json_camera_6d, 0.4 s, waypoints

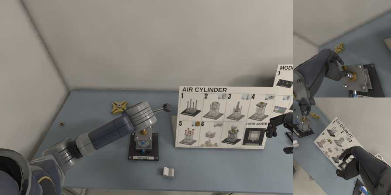R 378 124 407, 0 71 71, -26 -68 68, 34, tips 15 22 125, 23 71 125, 6 71 125, -10 41 66, -21 39 60. L -40 117 638, 0 70 72, 36 67 -65, 10, tips 15 -29 124, 15 -65 125, 7 -44 73, -10 -40 65, -21 -39 59. Base. Head 15 45. Camera 667, 0 -70 -71
{"right": {"position": [0.378, 0.124, 0.407], "rotation": [-0.966, 0.182, -0.182, -0.257, -0.683, 0.684], "gripper": 0.034, "thumb": [0.015, 0.022, 0.125], "index": [0.023, 0.071, 0.125], "middle": [0.006, 0.071, 0.125], "ring": [-0.010, 0.041, 0.066], "little": [-0.021, 0.039, 0.060]}, "left": {"position": [-0.040, 0.117, 0.638], "rotation": [0.934, -0.256, 0.248, 0.357, 0.669, -0.652], "gripper": 0.010, "thumb": [0.015, -0.029, 0.124], "index": [0.015, -0.065, 0.125], "middle": [0.007, -0.044, 0.073], "ring": [-0.010, -0.040, 0.065], "little": [-0.021, -0.039, 0.059]}, "base": [0.000, 0.000, 0.000], "head": [0.263, 0.787]}

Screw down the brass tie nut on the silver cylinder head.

{"right": {"position": [0.377, 0.124, 0.407], "rotation": [-0.966, 0.182, -0.181, -0.257, -0.682, 0.684], "gripper": 0.034, "thumb": [0.015, 0.022, 0.125], "index": [0.023, 0.071, 0.125], "middle": [0.006, 0.071, 0.125], "ring": [-0.010, 0.041, 0.065], "little": [-0.021, 0.039, 0.060]}, "left": {"position": [-0.041, 0.117, 0.638], "rotation": [0.934, -0.254, 0.250, 0.357, 0.663, -0.658], "gripper": 0.006, "thumb": [0.015, -0.034, 0.124], "index": [0.016, -0.060, 0.125], "middle": [0.007, -0.044, 0.074], "ring": [-0.010, -0.040, 0.066], "little": [-0.021, -0.039, 0.060]}, "base": [0.000, 0.000, 0.000], "head": [0.263, 0.784]}
